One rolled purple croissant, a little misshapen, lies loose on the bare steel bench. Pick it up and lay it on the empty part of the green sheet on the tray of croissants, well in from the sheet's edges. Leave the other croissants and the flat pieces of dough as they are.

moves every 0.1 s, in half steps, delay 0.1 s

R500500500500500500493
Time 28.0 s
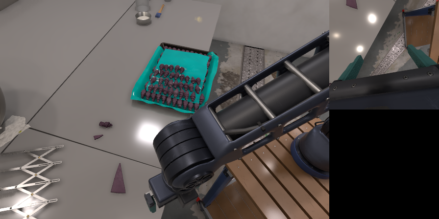C553 R508628284500600501589500545110e614521321

R492502510500496500500
R478508528500490500480
R458516554500482500500
R439524577500474500477
R428532592500470500500
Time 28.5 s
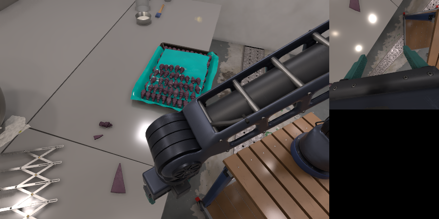C553 R502630292500600500585500553077e610523323

R424536601500466500487
R423540604500466500500
R423544606500466500487
R423548604500466500500
R424548601500466502493
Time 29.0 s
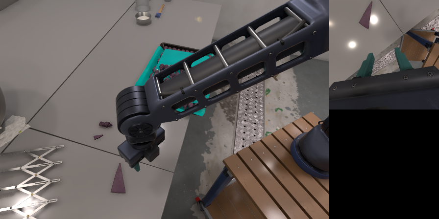C553 R486638312500600500570500571051e598528328

R424552599500466502500
R422554600500466502500
R422560602500466500500
R422560600500466500500
R425562599500466500500
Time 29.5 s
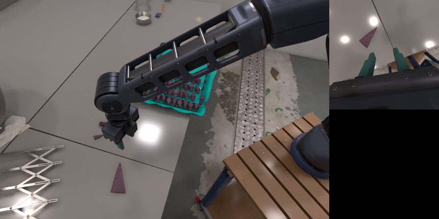C553 R466652337500600500547500589044e579541341

R427560596500466502500
R428562594500466502500e433566547
R426564592500466502500
R426570590500470500500
R427572590500476500500
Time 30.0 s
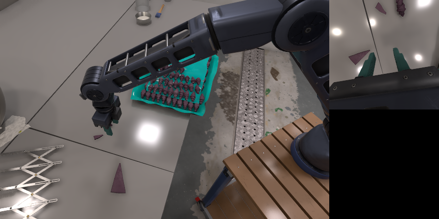C553 R450664356500600500524500597044e566553349

R433572587500486500500
R438570583
R447562571500498502500
R459550551
R475532531
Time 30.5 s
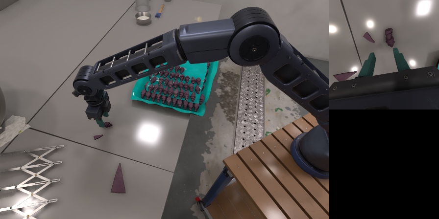C553 R436679374500600500516500599044e552572360

R487516515
hold
hold
hold
R501518504500500500497
R502538508500500500496
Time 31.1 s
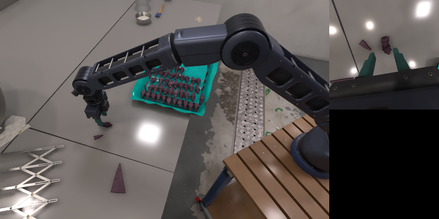C553 R434682377499600500516500599044e550577362

R502556510500500500509
R499556506
R499546504500500500497
R499534502
R500518500
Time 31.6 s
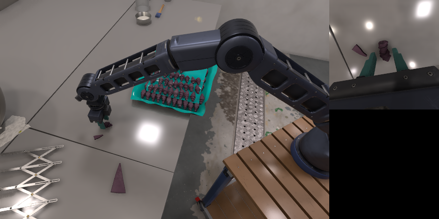C553 R434693378499600500516500599041e547582363

hold
hold
R500500500500500500497
hold
R500500500500500500497
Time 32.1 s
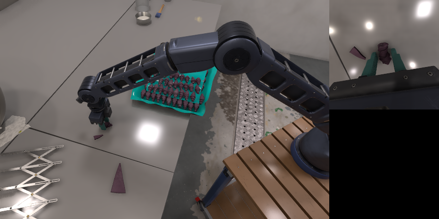C553 R434695378499600500516500599034e547582363

hold
R500498500500500500497
hold
R500500500500500500497
hold
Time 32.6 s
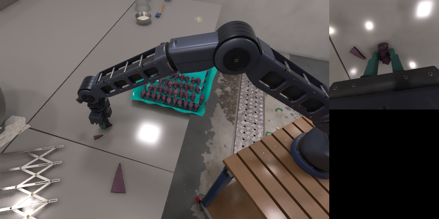C553 R434695378499600500516500599028e547582363

R500500500500500500497
hold
R500500500500500500497
hold
hold
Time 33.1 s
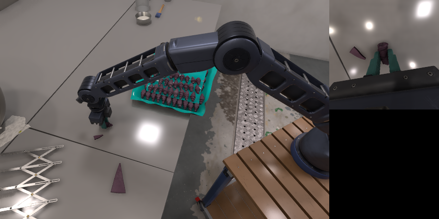C553 R434695378499600500516500599019e547582363

R500488500
R500476500
R500456500
R500444500
R500442500
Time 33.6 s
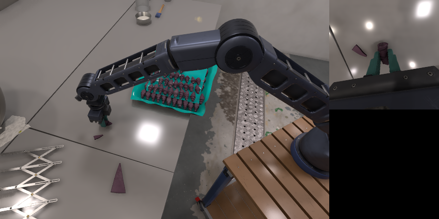C553 R434689378499600500516500599019e548580363

R500450500
R502470500
hold
hold
hold
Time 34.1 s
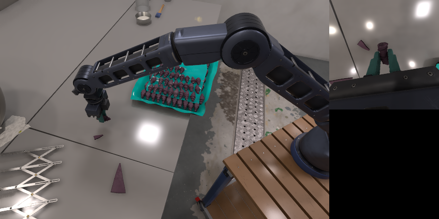C553 R434682378499600500516500599019e550577363

R512490514
R528480530
R551468555
R569464572
R583462587
R593464592
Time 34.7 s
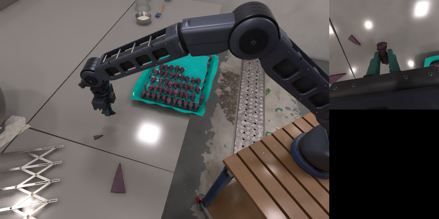C553 R441678386499600500516500599019e555570367

R596468596
R596470596
R594476598
R592480599
R593486601
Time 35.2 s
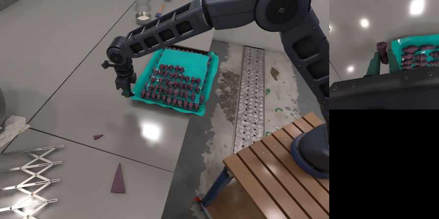C553 R462671407499600500516500599019e570555376

R592488599
R593490601
R594492598
R594494598
R596498596
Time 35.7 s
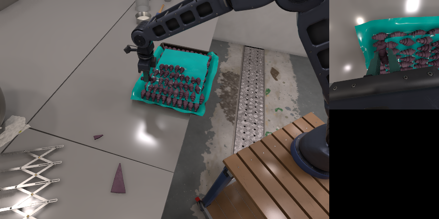C553 R482668429499600500515500599019e584548385

R596500596
R596502596
R594508598e543488533
R593510601
R593514601
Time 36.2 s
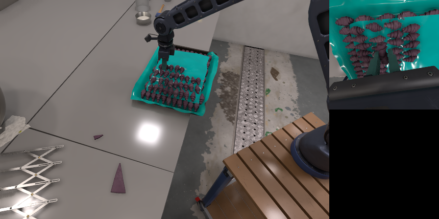C553 R506669453499600500515500599019e596543395

R595518602
R597522600
R596530598
R590542591
R578556582
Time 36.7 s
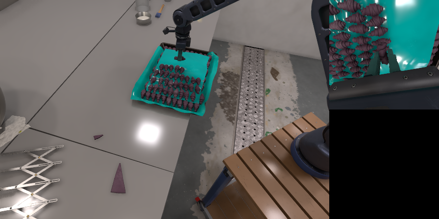C553 R525673473499600500515500599019e604544403

R556562560
R534562539
R516548517
R508536506502500500522
R502518501
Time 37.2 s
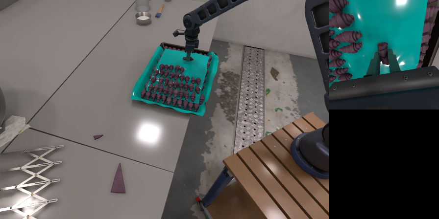C553 R537687486499600500515500599019e605550414

hold
R498502500
hold
hold
hold
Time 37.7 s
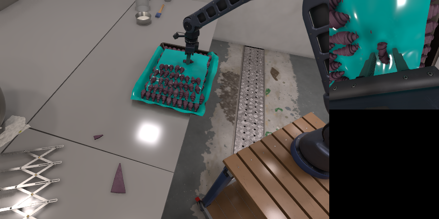C553 R537688486500600500515500599041e605551414

hold
R500488500
R500472500
R500448500
R500430502
R500418502
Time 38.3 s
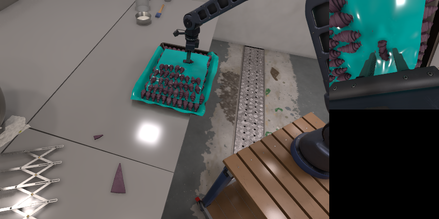C553 R537681486500600501515500599041e607547411

R500416500
R500426498
R501444498
R502468500
hold
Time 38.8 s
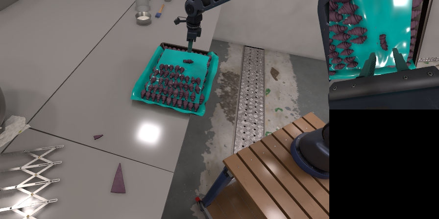C553 R537666486499600500515500599041e611542406

hold
hold
hold
hold
hold
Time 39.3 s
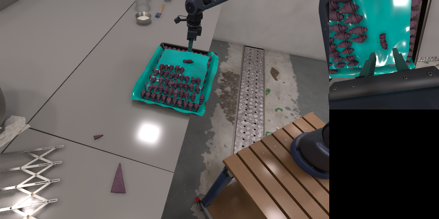C553 R537666486500600500515500599041e611542406

hold
hold
hold
hold
hold
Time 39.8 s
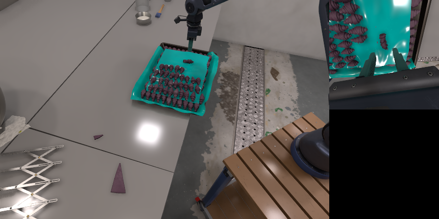C553 R537666486500600500515500599041e611542406

done
